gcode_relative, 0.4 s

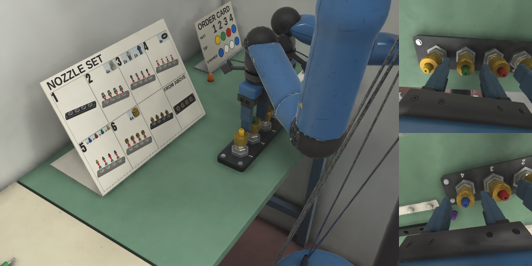R 329 -139 84, 0 0 -100, 3 100 0, 56. L 328 -8 82, -1 0 -100, -12 -99 0, 56. Base. Camera -109 891 812, 44 -65 -62, -82 -57 1

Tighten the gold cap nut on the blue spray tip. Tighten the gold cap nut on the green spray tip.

T1 G91 G1 X-20.0 Y-25.4 Z55.1 A0.2 B0.0 C0.7 S55.7
T2 G91 G1 X-10.0 Y13.8 Z51.1 A-0.2 B-0.2 C7.3 S56.4
